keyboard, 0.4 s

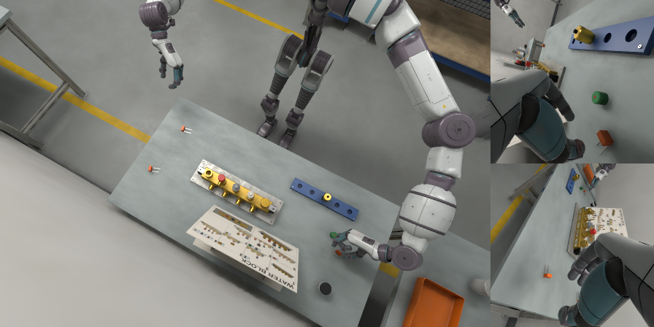R -318 1014 702, -35 86 -36, 72 0 -70, 48, tips 22 24 153, 30 92 155, 6 92 154. L 412 1143 -12, -42 84 -34, 64 1 -77, 21, tips 21 -29 153, 23 -87 155, 9 -54 93. Camera 1219, 2 95 30, 100 -2 0

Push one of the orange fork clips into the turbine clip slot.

L> d12 f12 s7
